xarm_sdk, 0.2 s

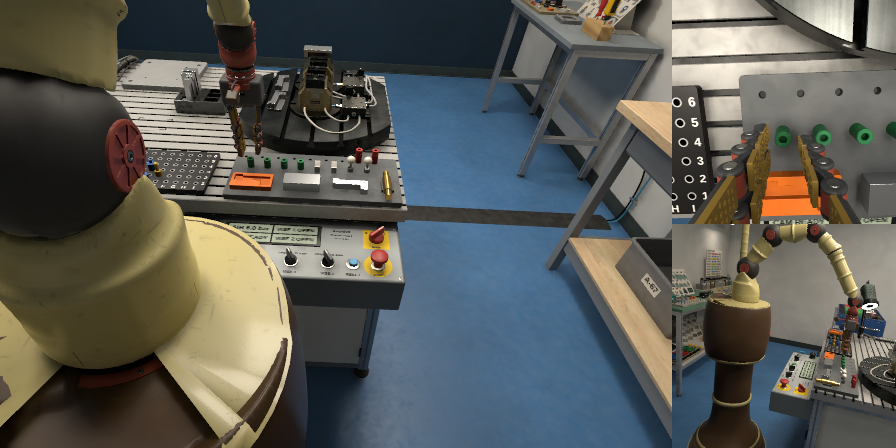R 637 -138 977, 1 0 -100, -22 -98 0, 28. Base. Camera -250 -154 1505, 72 -18 -67, -21 -98 4
arm.set_servo_cartesian([637.3, -137.8, 976.9, -179.9, -0.3, -12.8])
arm.set_gripper_position(180)
base.move(0.0, 0.0, 0.0)

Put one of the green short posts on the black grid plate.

arm.set_servo_cartesian([636.4, -137.4, 970.0, -180.1, -0.4, -12.8])
base.move(-0.1, -0.1, 0.0)
